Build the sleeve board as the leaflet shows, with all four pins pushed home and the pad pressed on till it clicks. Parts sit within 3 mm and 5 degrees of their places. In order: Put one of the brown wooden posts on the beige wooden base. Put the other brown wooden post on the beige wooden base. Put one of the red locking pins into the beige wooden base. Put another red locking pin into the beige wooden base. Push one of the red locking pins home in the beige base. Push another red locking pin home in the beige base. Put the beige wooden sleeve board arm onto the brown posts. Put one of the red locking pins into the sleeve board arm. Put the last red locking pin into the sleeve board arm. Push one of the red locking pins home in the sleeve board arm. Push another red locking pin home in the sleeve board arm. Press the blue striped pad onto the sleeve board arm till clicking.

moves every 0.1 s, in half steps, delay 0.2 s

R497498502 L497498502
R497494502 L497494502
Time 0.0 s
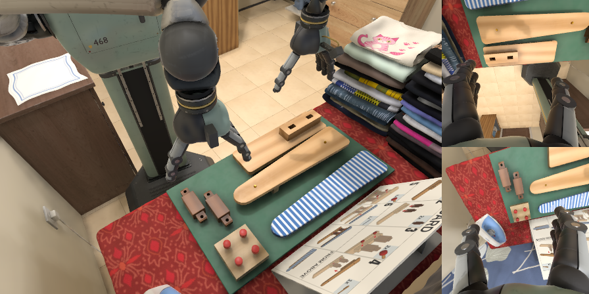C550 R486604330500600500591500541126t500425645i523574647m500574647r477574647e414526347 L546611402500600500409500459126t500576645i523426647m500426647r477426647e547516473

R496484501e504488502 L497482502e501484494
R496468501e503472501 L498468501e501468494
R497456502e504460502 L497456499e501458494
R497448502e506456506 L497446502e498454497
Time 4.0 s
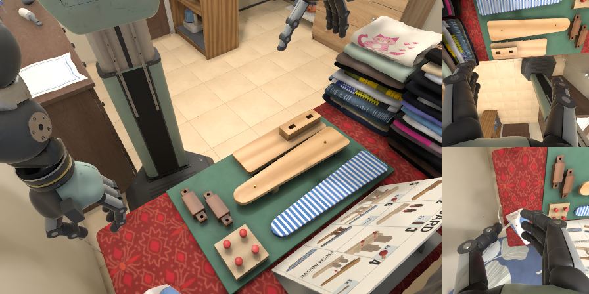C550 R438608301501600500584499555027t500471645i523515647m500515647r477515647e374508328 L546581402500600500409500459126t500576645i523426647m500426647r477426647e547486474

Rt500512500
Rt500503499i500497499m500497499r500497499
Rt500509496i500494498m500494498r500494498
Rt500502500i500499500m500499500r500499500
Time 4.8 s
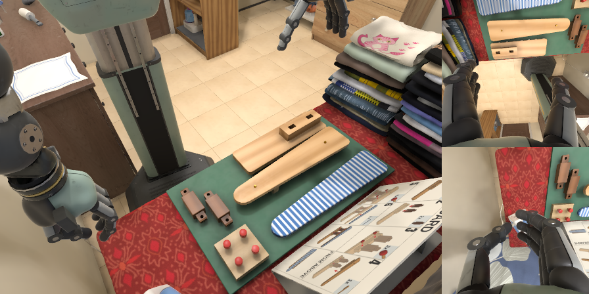C550 R437609300500600500584499555004t500488643i523509646m500509646r477509646e373508328 L546581402500600500409500459126t500576645i523426647m500426647r477426647e547486474

Rt500504498i500498499m500498499r500498499
Rt500500501i500501500m500501500r500501500
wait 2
L497500499498498501500
L499504498496496501500
L501510494494494502500
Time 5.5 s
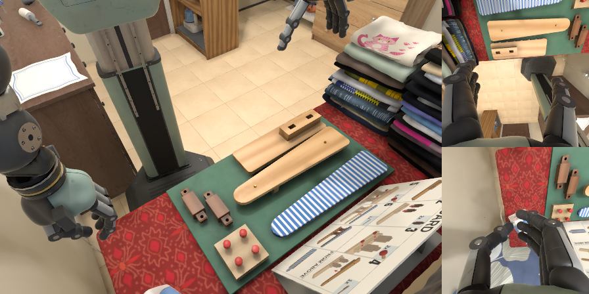C550 R436609300500600500584499555005t500487645i523510646m500510646r477510646e372508328 L546581402500600500409500459126t500576645i523426647m500426647r477426647e547486474

L502514489491492504500
L504518485487490506500
L505524482484486505500
L503530479483484507500e515536516
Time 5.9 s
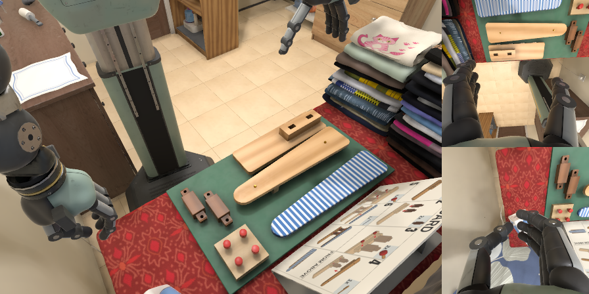C550 R436609300500600500584499555006t500487645i523511646m500511646r477511646e372508328 L547584400497600494411495454126t500576645i523426647m500426647r477426647e550491476

L502532474482480509500
L503536472479478512500
L501540468477474513500e521564524
L499542462476472514500
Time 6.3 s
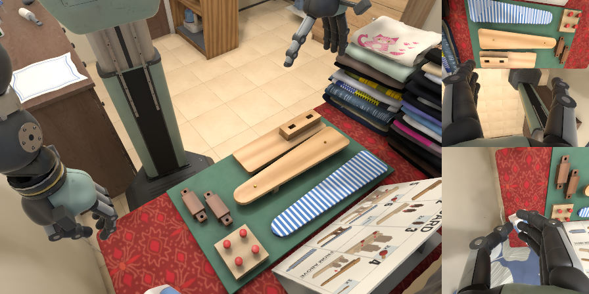C550 R436609300500600500584499555006t500487645i523511646m500511646r477511646e372508328 L548591394493598481419483444126t500576645i523426647m500426647r477426647e554502481

L497544459475468517500e518574519
L492546455473466518500
L490548452473464520500
L485550448473462525500
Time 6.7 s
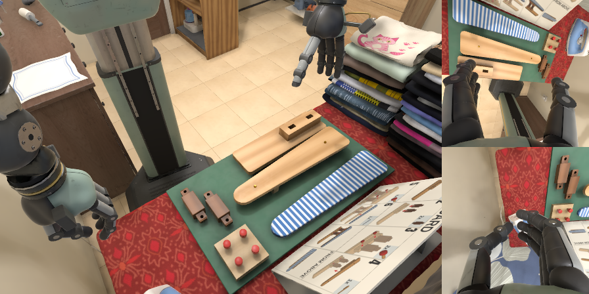C550 R436609300500600500584499555006t500487645i523511646m500511646r477511646e372508328 L548602383487590459438461432126t500576645i523426647m500426647r477426647e558518486

L481550446474458527500
L474550446476456528500e497602507
L467550443477456530500e491608501
L462546439479454533500
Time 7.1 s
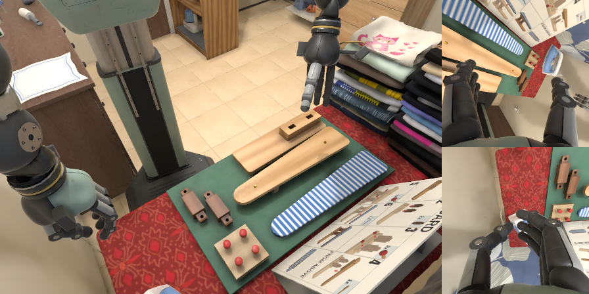C550 R436609300500600500584499555006t500487645i523511646m500511646r477511646e372508328 L546612372486580442466441427126t500576645i523426647m500426647r477426647e558540488

L455546439480454535500e477616487
L449548440482454538500
L447546442485452536500e466610474
L449552448490448535500
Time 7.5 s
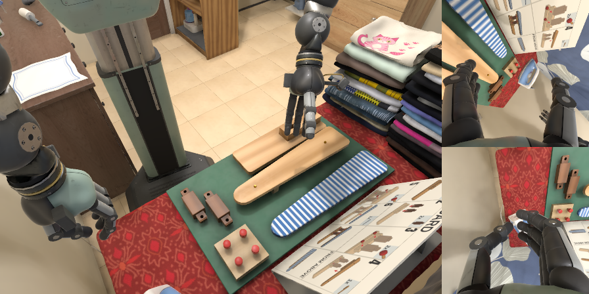C550 R436609300500600500584499555006t500487645i523511646m500511646r477511646e372508328 L538622359490567426507427433126t500576645i523426647m500426647r477426647e554564486

L455554453495444532500e451604463
L460554462500442529500
L465548468503438529500e443590454
L462544475505436533500
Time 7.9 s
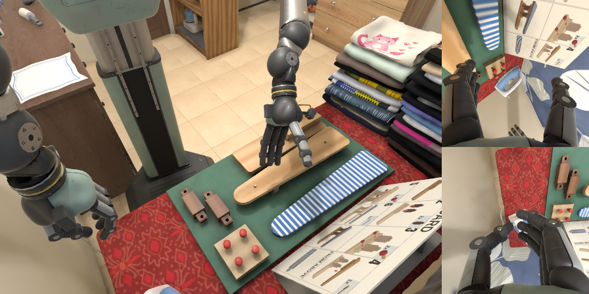C550 R436608300500600500584499555006t500487645i523511646m500511646r477511646e372508328 L528634347504561421550430449126t500576645i523426647m500426647r477426647e543586478

L453540480505434537500e435578445
L445534486508436538500
L433530494510440537500
L423526500512444536500
